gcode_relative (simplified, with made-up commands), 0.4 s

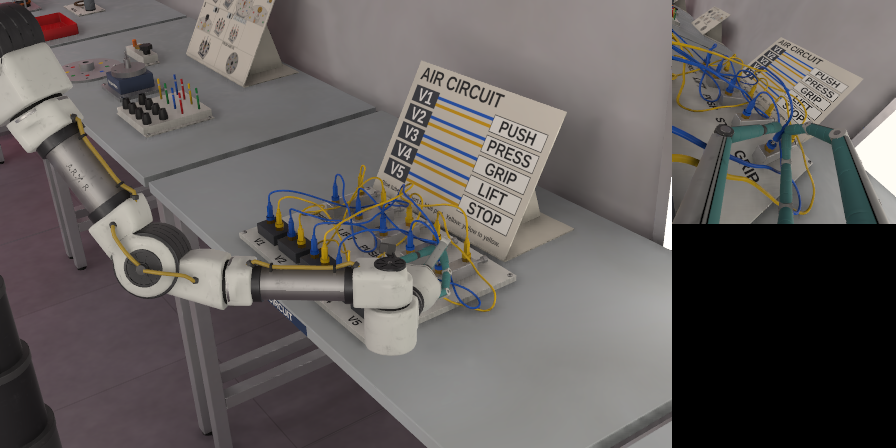R 398 -741 84, 99 11 -13, 11 -99 2, 4, tips 0 -11 198, 4 5 197, -4 7 197. Base. Camera -893 -1239 902, 77 42 -48, 44 -90 -7

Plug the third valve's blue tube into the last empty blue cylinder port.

G91 G1 X3.3 Y-0.7 Z-5.1 A0.0 B0.0 C0.0 S12.8
